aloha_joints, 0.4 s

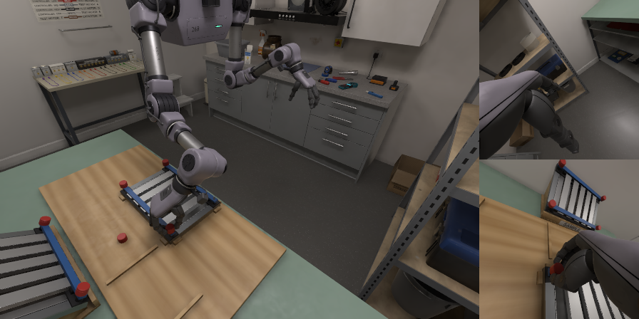R joints 20 16 63 -20 -96 111, 446 -513 71, 1 0 -100, -47 -88 -1, 19, tips 15 30 124, 22 64 125, 5 64 126, -12 42 56, -28 40 51. L joints -5 -4 131 -3 -89 -3, 411 260 214, 0 0 -100, -100 0 0, 96, tips 15 12 123, 26 -105 124, 5 -106 125, -16 -106 122, -40 -102 103. Torso joints 655. Base. Camera 870 -701 634, -53 61 -60, 75 66 2
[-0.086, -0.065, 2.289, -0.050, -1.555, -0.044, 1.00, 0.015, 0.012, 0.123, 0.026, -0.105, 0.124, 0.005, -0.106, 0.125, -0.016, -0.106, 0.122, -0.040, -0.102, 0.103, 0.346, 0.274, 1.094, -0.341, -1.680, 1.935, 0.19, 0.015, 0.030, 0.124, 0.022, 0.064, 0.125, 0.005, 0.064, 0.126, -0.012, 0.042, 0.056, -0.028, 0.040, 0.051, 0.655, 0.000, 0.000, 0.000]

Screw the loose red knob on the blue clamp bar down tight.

[-0.087, -0.062, 2.290, -0.046, -1.557, -0.041, 1.00, 0.015, 0.012, 0.123, 0.026, -0.105, 0.124, 0.005, -0.106, 0.125, -0.016, -0.106, 0.122, -0.040, -0.102, 0.103, 0.489, 0.273, 0.885, -0.270, -1.795, 2.220, 0.04, 0.016, 0.039, 0.122, 0.022, 0.061, 0.125, 0.005, 0.057, 0.124, -0.012, 0.042, 0.056, -0.027, 0.040, 0.051, 0.655, 0.000, 0.000, 0.000]
